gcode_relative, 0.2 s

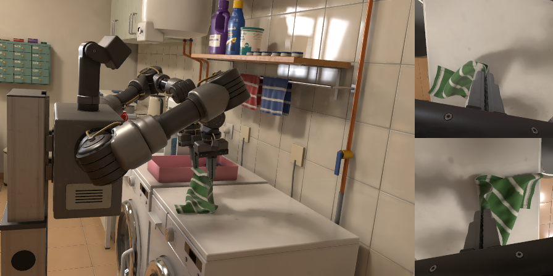R 478 41 993, 12 8 -99, -99 -1 -12, 2. L 474 205 988, 12 -13 -98, 99 3 12, 2. Base. Camera -50 -1242 1375, 36 92 -18, 93 -35 8

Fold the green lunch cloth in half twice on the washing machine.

T1 G91 G1 X11.7 Y-4.4 Z17.9 A-1.7 B-2.3 C-0.3 S0.0
T2 G91 G1 X12.1 Y-6.1 Z19.2 A2.9 B-1.9 C0.3 S4.5
